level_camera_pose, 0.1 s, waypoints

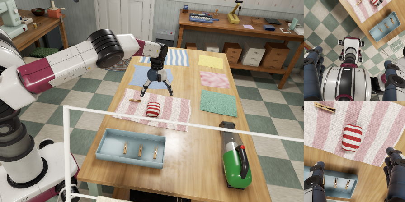R 66 642 883, 6 100 1, 97 -6 22, 126, tips 0 -75 145, 23 74 147, 0 74 147, -23 74 147. L -295 192 852, 0 100 0, 60 0 -80, 126, tips 0 76 145, 23 -74 147, 0 -74 147, -23 -74 147. Camera 813, 4 62 78, 100 -7 0
R517661471506600501597494522126t500500500i500500500m500500500r500500500 L426548463500600500560500420126t500500500i500500500m500500500r500500500

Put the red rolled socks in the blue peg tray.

R516665476506599511600494503126
